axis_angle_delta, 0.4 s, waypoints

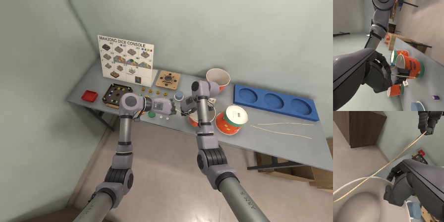R 570 -129 908, 2 -13 -99, -16 98 -13, 0, tips 16 36 108, 21 48 109, 5 45 68, -12 41 59, -27 37 54. L 541 -26 1033, 52 -47 -71, 43 87 -25, 0, tips 15 -41 109, 21 -49 109, 5 -45 63, -12 -43 56, -28 -40 51. Base. Head 0 62. Camera 224 0 1596, 47 0 -88, 0 -100 0

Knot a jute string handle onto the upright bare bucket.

right position: 1.8 0.2 0.0; rotation: 0.00 0.00 -1.00 12.5; thumb: 0.1 0.5 -0.2; index: 0.0 -0.3 -0.2; middle: 0.0 0.0 -0.2; ring: 0.0 0.1 -0.1; little: 0.0 0.0 -0.1
left position: 0.9 0.0 -0.1; thumb: 0.2 -0.7 -0.3; index: 0.0 0.7 -0.4; middle: 0.0 0.0 0.1; ring: 0.0 0.0 0.0; little: 0.0 0.0 0.0
base: 0.0 0.0 0.0
